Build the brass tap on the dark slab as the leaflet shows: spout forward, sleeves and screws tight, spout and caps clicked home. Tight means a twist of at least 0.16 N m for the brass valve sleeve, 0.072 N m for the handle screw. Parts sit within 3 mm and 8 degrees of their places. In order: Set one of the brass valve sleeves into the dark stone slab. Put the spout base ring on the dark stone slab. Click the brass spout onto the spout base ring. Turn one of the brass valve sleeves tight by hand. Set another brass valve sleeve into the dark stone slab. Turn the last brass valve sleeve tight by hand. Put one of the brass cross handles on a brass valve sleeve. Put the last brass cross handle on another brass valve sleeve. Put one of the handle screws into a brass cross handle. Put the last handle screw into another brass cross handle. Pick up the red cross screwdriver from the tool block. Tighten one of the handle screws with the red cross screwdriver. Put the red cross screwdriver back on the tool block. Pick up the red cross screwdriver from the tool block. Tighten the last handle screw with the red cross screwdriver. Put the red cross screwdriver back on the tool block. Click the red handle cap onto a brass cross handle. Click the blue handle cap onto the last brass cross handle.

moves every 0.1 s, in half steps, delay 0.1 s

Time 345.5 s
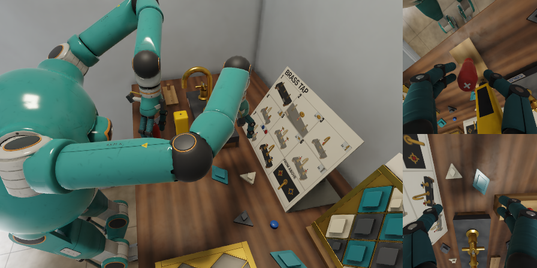C540 R520633403500600500402500478104t500439646i512560647m488560647e490585336 L460632407498600498540503592050t500534646i512467647m488467646e452554480

hold
hold
hold
Lt500495500i500506500m500505500
hold
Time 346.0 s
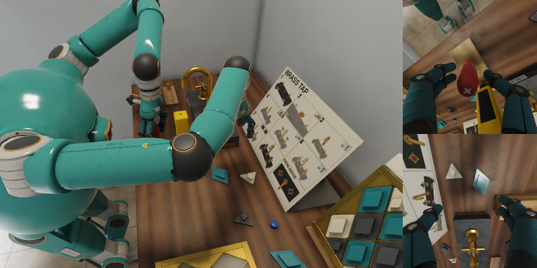C540 R520633403500600500402500478104t500439646i512560647m488560647e490585336 L459633407498600498540502592048t500533646i512468647m488468647e452554480

Lt500494500i500506500m500505500
Lt500494500i500506500m500505500
Lt500494500i500506500m500505500
Lt500494500i500506500m500505500
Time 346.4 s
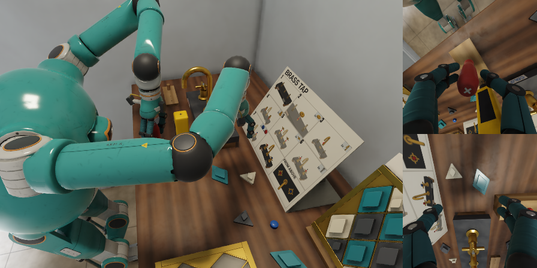C540 R520633403500600500402500478104t500439646i512560647m488560647e490585336 L459632407498600498540502592034t500526646i512475647m488474647e452554480

Lt500494500i500506500m500505500
Lt500494500i500506500m500505500
Lt500494500i500506500m500505500
Lt500499499i500501499m500505500
